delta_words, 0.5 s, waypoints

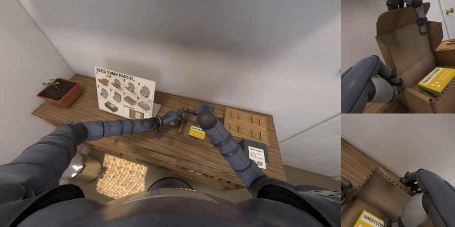R 158 555 362, 4 99 15, 31 -16 94, 70, tips 15 4 124, 21 90 125, 4 90 125, -12 90 122, -27 91 109. L 65 655 377, 63 77 11, -61 58 -55, 0, tips 13 -50 121, 22 -48 125, 3 -54 126, -13 -47 121, -28 -49 109. Base. Head 0 56. Camera 1548, 0 83 56, 100 0 0

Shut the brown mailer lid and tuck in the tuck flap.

R left 3 down 2 near 11 tipnear 1 tipleft 1 close 1t500500500i500498501m500500500r500500500l499502500 L down 11 near 1 tipleft 1t503502501i499504499m500503498r500500500l500500500 B500500500 E503499
